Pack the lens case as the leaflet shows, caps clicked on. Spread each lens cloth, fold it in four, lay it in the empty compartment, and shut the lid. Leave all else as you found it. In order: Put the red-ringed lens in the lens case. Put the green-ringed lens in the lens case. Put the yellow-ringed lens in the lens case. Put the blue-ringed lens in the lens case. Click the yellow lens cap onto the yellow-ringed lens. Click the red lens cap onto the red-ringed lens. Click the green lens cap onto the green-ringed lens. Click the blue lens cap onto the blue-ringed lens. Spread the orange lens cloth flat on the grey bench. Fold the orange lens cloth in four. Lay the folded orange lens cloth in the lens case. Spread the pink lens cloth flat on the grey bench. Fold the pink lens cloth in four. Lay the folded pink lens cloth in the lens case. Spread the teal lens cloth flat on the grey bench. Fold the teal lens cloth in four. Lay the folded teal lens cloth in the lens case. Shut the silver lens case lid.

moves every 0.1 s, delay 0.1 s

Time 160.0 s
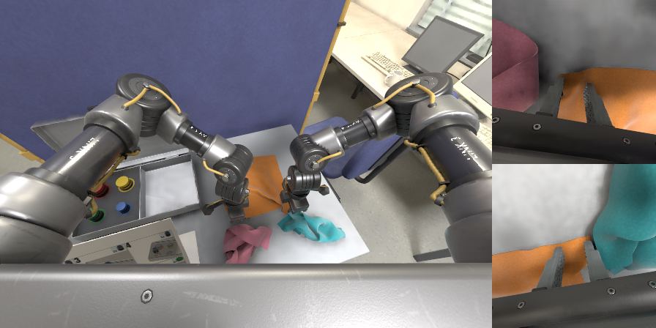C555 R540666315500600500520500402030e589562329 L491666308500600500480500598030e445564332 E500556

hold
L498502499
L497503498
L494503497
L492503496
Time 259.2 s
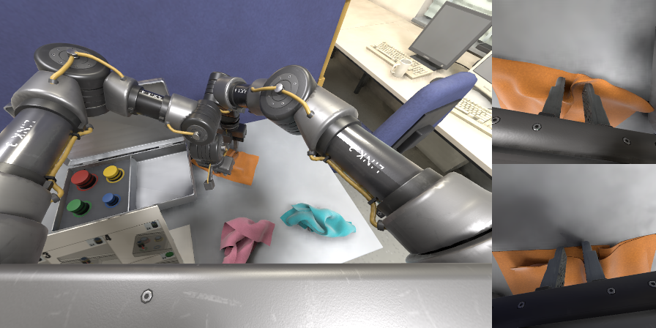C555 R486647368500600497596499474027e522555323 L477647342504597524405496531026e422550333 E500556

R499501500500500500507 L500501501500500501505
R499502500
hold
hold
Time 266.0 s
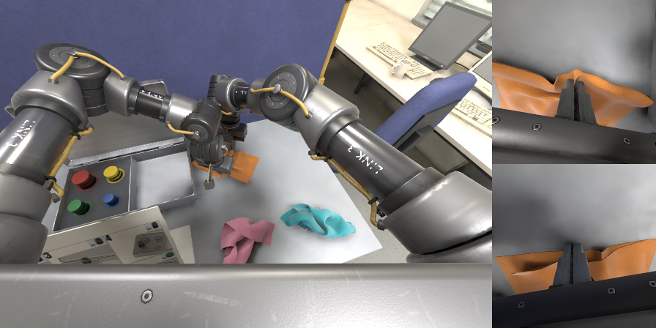C555 R487648369500600496596499473002e522554323 L477646342504597524405496531003e422550333 E500556

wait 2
R500499501 L500500499
R501496501 L500497499
R501491501500501500500 L501492499
R502485500501502500500 L501487499500500499500
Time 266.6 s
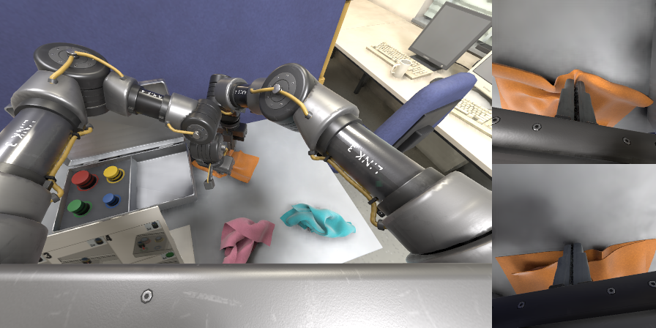C555 R487647369500600496596499473002e523552323 L477646342504597524405496531003e422549333 E500556

R502480500501503500500e507488504 L502482499500501498500
R503477499500503500500e508488503 L502480499
R503477499499503500500 L502480499499501499500
R503477499500503500500 L503480499499501499500e498483499
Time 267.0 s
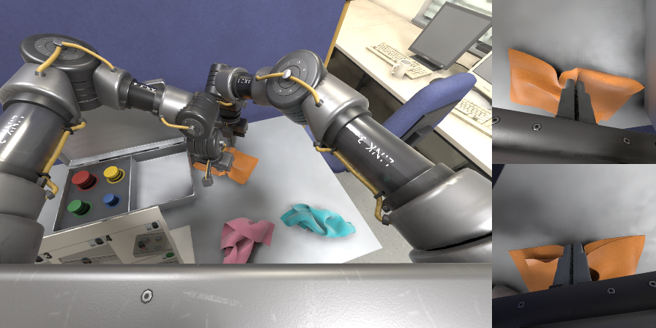C555 R487641369499600497595500470002e525549325 L478640341506597524405498532002e420545333 E500556

R504478499500504500500 L503479500499502498500e496482498
R505478499500505500500 L503479500499503499500
R506479499499505501500 L502479500499505500500
R507478500499505501500 L502479500500506500500
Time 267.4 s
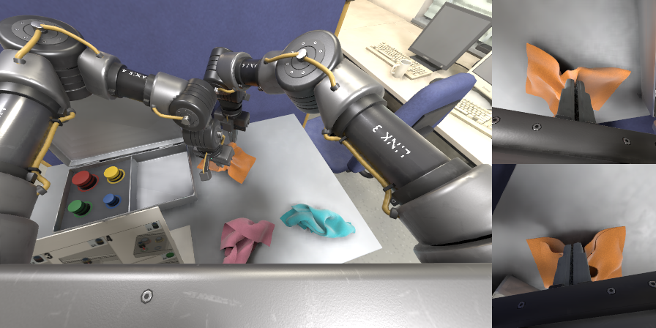C555 R489631369499600497593500464002e530541326 L479631341508597523406500535002e419537332 E500556

R507479499499505500500 L502479500500506500500
R508479499499506500500 L502479501499506500500
R507479498499506500500 L501479500499505501500
R508478499499506500500 L501479501499505501500
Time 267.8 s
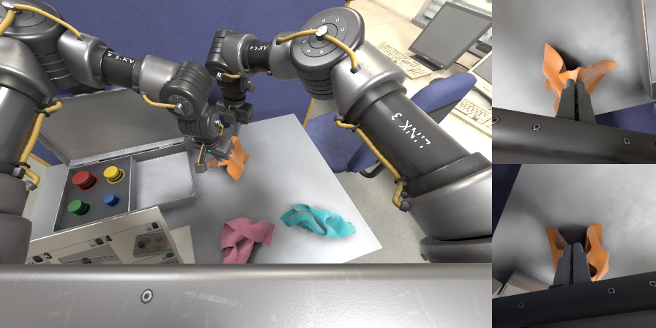C555 R492623368498600496591500458002e535535327 L480623342510597521410500543002e417531331 E500556

R507479499499506500500 L502479500499505500500
R506484499 L502483500499505500500
R504489499500503500500 L501489500
L500495500
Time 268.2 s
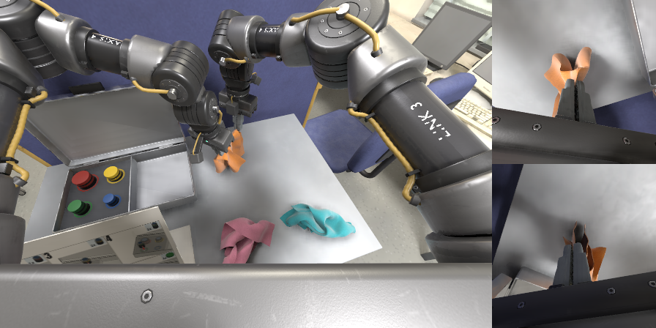C555 R494616368498600495588500452002e538530328 L480616342511597520412500548002e416527330 E500556

hold
hold
hold
hold
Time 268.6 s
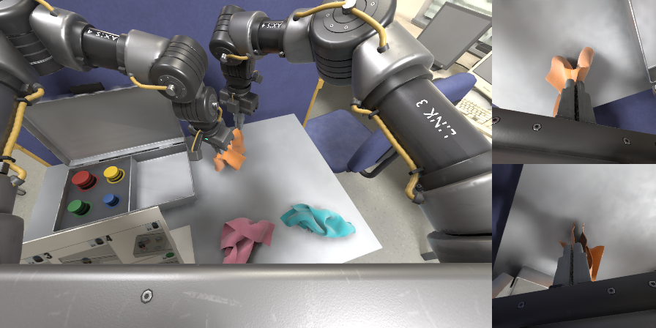C555 R495615368498600495587500451002e538530327 L480615342511597520413500548002e416526329 E500556

hold
hold
hold
hold
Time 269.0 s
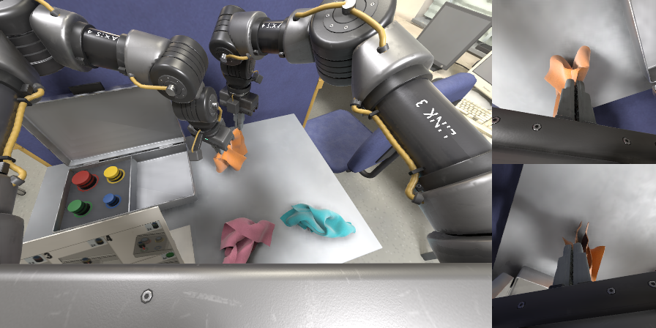C555 R495615368498600495587500451002e538530327 L480615342511597520412500548002e416526329 E500556

hold
hold
hold
hold
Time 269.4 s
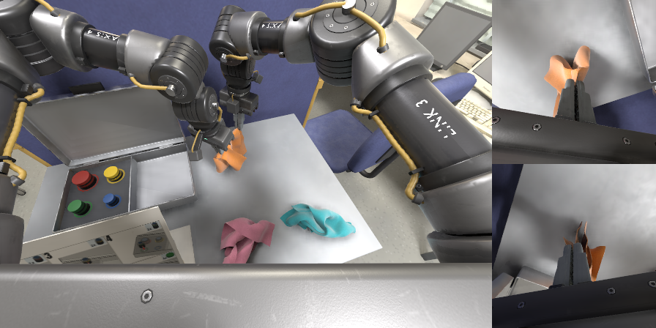C555 R495615368498600495587500451002e538530328 L480615342511597520412500548002e416526329 E500556

hold
hold
hold
hold
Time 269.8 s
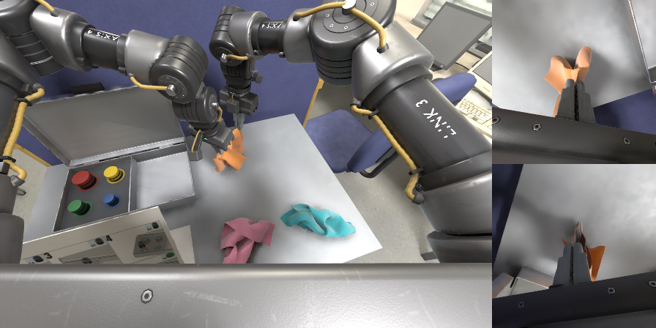C555 R495615368498600495587500451002e538530327 L480615342511597520412500548002e416526329 E500556

hold
hold
hold
hold
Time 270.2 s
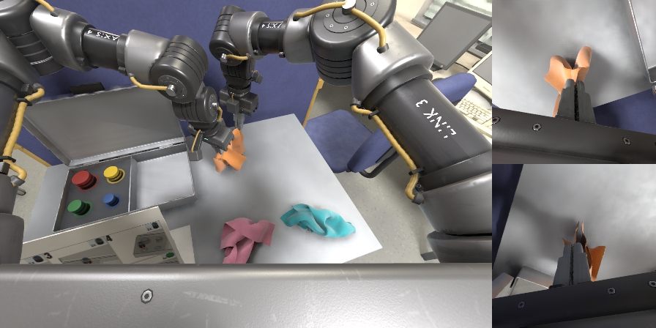C555 R495615368498600495587500451002e538530327 L480615342511597520412500548002e416526329 E500556

hold
hold
hold
hold
